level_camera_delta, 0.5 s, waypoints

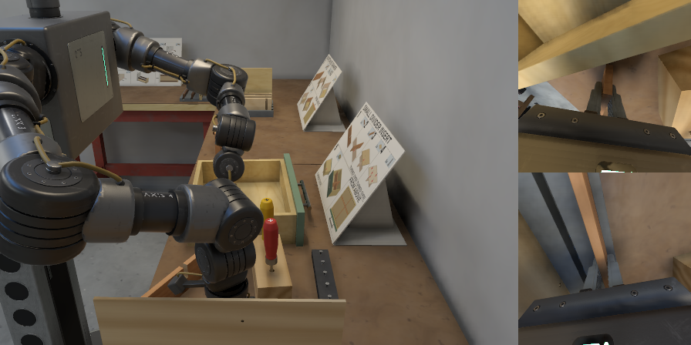R -52 600 549, 0 100 0, 2 0 100, 12. L -109 609 864, -18 94 -29, 85 0 -52, 12. Base. Camera 1469, 0 42 91, 100 0 0

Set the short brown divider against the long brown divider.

R498464504501498499488 L500500500500500500488 B500500500
